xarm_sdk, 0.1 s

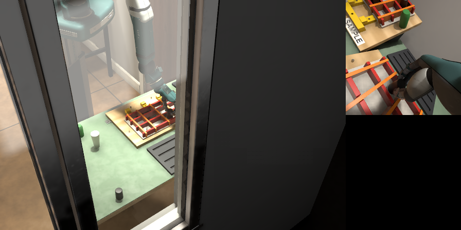R 552 -87 60, 1 -2 -100, 98 -19 1, 20, tips 15 28 124, 24 63 126, 6 63 126. Base. Camera 1104 -1374 1257, -29 69 -66, 92 39 1
arm.set_servo_cartesian([551.5, -87.5, 59.9, 179.5, 0.8, 79.3])
arm.set_gripper_position(179)
arm.move_thumb(15.3, 27.5, 124.4)
arm.move_index(23.5, 62.7, 125.6)
arm.move_middle(6.1, 62.9, 125.5)
base.move(0.0, 0.0, 0.0)

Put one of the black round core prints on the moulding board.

arm.set_servo_cartesian([551.6, -87.5, 54.8, 179.5, 0.8, 79.2])
arm.set_gripper_position(50)
arm.move_thumb(16.5, 48.2, 118.4)
arm.move_index(21.9, 52.7, 122.5)
arm.move_middle(5.8, 52.9, 121.4)
